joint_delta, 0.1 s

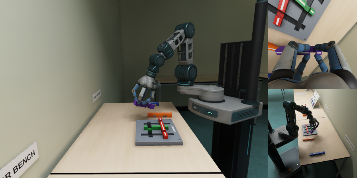R joints 63 -75 -2 136 13 25 43, 487 -143 148, 38 -13 -92, 71 -60 38, 27, tips 0 -23 156, 23 0 156, 0 23 156, -24 0 157. Torso joints 525. Base. Camera 896 685 409, -40 -89 -20, -91 41 -3

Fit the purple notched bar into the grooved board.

R464525532484458551684485t500513494i481500491m500480490r521500489 B500500500
